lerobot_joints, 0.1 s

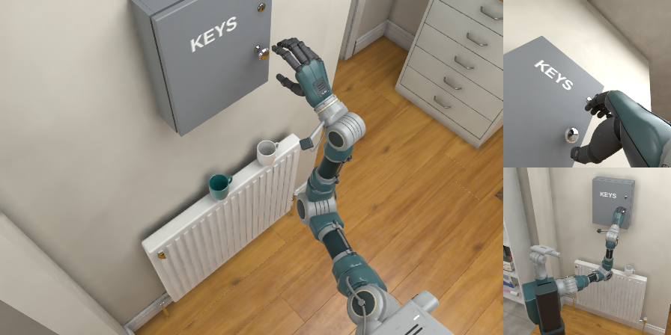R joints 51 62 43 108 29 -65 -8, 315 -641 1358, 70 -69 -16, 13 -10 99, 70, tips 15 5 125, 21 89 126, 4 89 125, -12 90 122, -28 92 108. Torso joints 551. Camera 329 124 2089, 4 -54 -84, -100 -7 0
{"j1.pos": 50.8, "j2.pos": 62.3, "j3.pos": 42.7, "j4.pos": 107.7, "j5.pos": 28.8, "j6.pos": -65.5, "j7.pos": -7.5, "grip.pos": 73, "thumb_x.pos": 15.2, "thumb_y.pos": 4.7, "thumb_z.pos": 124.7, "index_x.pos": 21.0, "index_y.pos": 89.4, "index_z.pos": 125.5, "middle_x.pos": 4.0, "middle_y.pos": 89.3, "middle_z.pos": 125.3, "ring_x.pos": -12.5, "ring_y.pos": 89.7, "ring_z.pos": 121.7, "little_x.pos": -27.6, "little_y.pos": 91.5, "little_z.pos": 108.4, "t1.pos": 550.8}

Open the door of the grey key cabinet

{"j1.pos": 50.8, "j2.pos": 62.2, "j3.pos": 42.5, "j4.pos": 107.1, "j5.pos": 28.7, "j6.pos": -64.7, "j7.pos": -7.7, "grip.pos": 71, "thumb_x.pos": 15.3, "thumb_y.pos": 6.2, "thumb_z.pos": 124.7, "index_x.pos": 21.0, "index_y.pos": 86.9, "index_z.pos": 125.5, "middle_x.pos": 4.0, "middle_y.pos": 86.8, "middle_z.pos": 125.3, "ring_x.pos": -12.5, "ring_y.pos": 87.2, "ring_z.pos": 121.7, "little_x.pos": -27.6, "little_y.pos": 89.1, "little_z.pos": 109.0, "t1.pos": 550.7}
